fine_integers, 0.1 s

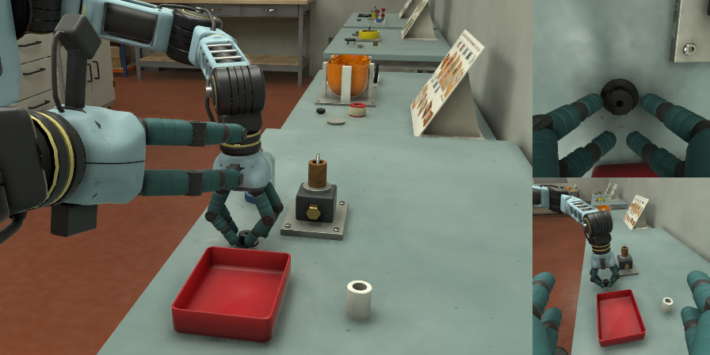R 573 -168 263, -2 97 -24, 100 2 -1, 112, tips 19 -66 131, 19 66 131, -19 66 131, -19 -66 131. L 504 146 24, 2 1 -100, 99 16 2, 33, tips 19 25 131, 19 -24 131, -19 -12 128, -19 13 127. Base. Camera 834 -560 410, -36 86 -35, 92 38 0
57287,-16840,26321,-13667,-13902,-10649,11170,1858,-6586,13115,1857,6570,13121,-1857,6570,13121,-1857,-6570,13121,50357,14601,2427,20326,23790,348,3282,1909,2501,13098,1857,-2401,13124,-1857,-1228,12754,-1857,1265,12731,0,0,0

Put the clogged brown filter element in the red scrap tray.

57238,-16826,26352,-13686,-13901,-10631,11170,1858,-6583,13117,1857,6567,13123,-1857,6567,13123,-1857,-6567,13123,50653,17072,6680,22936,20092,2137,5065,1909,3301,13098,1857,-3379,13112,-1857,-3047,13086,-1857,3165,13031,0,-2,0
